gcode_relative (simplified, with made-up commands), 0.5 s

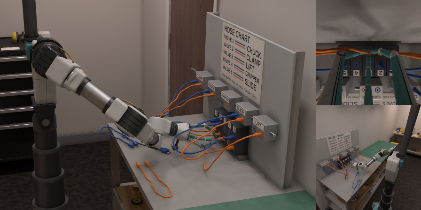R 747 -133 51, 94 0 -35, 18 86 47, 12, tips 0 -12 199, 11 7 200, -10 6 200. Base. Camera -142 -2156 1025, 27 90 -34, 96 -29 1

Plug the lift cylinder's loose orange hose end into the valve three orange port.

G91 G1 X0.0 Y0.0 Z0.0 A0.0 B0.0 C0.0 S0.0
M100 (thumb) 0.0 2.1 0.1
M100 (index) -1.9 -1.1 0.1
M100 (middle) 6.8 -4.9 -2.1
